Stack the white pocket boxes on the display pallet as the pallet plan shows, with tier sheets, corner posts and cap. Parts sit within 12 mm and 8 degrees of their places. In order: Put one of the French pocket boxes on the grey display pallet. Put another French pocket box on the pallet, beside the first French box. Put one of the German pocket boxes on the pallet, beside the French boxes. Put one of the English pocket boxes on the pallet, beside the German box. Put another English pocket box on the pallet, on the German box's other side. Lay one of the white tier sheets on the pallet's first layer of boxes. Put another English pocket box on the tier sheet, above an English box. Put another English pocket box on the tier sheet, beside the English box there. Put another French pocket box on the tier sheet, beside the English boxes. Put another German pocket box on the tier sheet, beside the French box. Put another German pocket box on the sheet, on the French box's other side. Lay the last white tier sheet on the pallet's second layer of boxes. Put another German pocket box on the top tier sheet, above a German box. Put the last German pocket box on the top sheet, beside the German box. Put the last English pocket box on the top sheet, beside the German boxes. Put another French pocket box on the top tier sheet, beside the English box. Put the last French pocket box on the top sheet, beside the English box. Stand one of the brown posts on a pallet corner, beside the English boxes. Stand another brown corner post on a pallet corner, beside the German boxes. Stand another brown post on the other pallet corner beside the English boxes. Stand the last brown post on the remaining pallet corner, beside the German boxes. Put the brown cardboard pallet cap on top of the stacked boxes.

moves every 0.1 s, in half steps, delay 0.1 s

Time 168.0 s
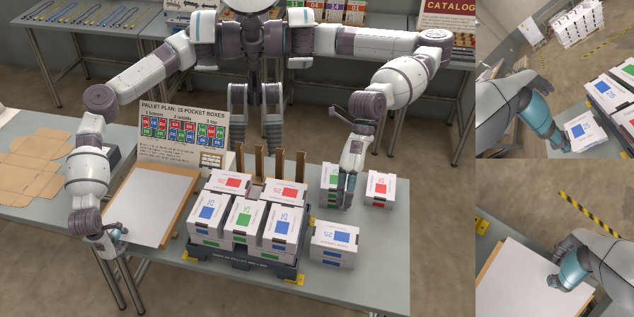C542 R378811493523557579484582445031t521532653i530583655m506584654e365714569 L570735479499600500530500596119t522514652i530370653m506370655e660683585

hold
hold
Rt500501500i500497500m500499500
Rt500505500i500494500m500495500
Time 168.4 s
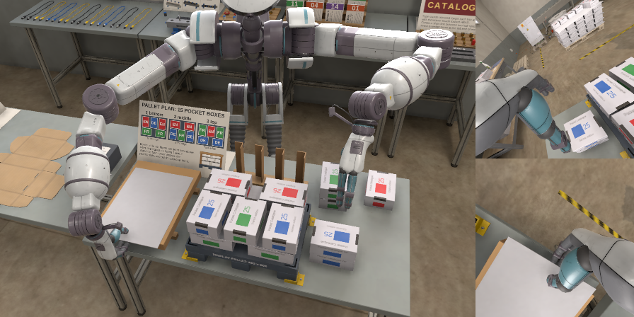C542 R379811493523557579484582445031t521532653i530583655m506584654e365714569 L570735479499600500530500596119t522514652i530370653m506370655e660682585

Ri500494500
Rt500504500i500494500m500495500
Rt500504500i500494500m500495500
Ri500494499m500495500
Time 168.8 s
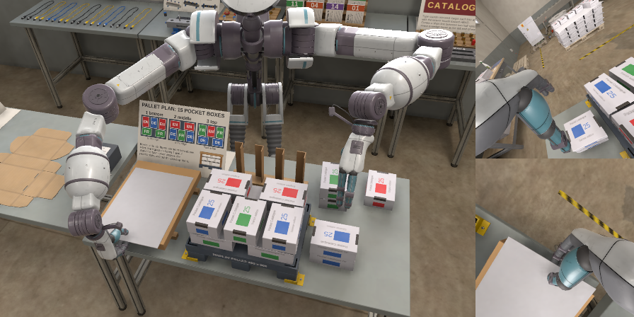C542 R379811493523557579484582445019t522537653i530576655m506578654e365714569 L570735479499600500530500596119t522514652i530370653m506370655e660682585

Rt500504500i500493499m500495500
Rt500504500i500494500m500495500
Rt500504500m500495500
Rt500504500i500495500m500495500
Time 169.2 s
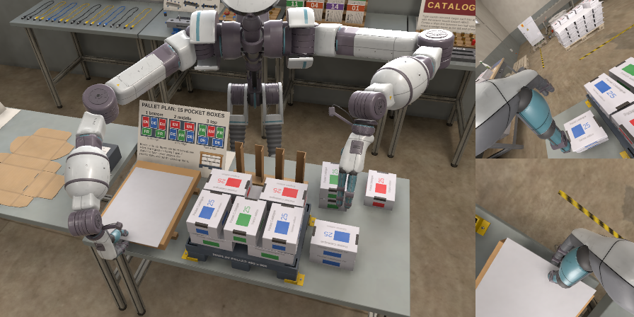C542 R379811493523557579484582445007t522542653i530568655m506571655e365714569 L570735479499600500530500596119t522514652i530370653m506370655e660682585

Rt500499500i500499499m500495500
Rt500501500i500497499m500500499
Rt501514496i499491497m500498498
Rt503526490i499483493m500494496
R500496500t504534485i499477489m501490495
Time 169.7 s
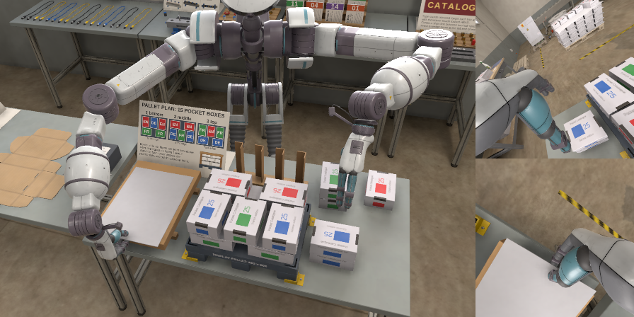C542 R379811493523557579484582445004t522543653i530567655m506568654e365714569 L570735479499600500530500596119t522514652i530370653m506370655e660682585

R500478502504500498500t504532487
R500452502508500499500i499478490
R502416504512500497500
R504390506514500495500e496458496
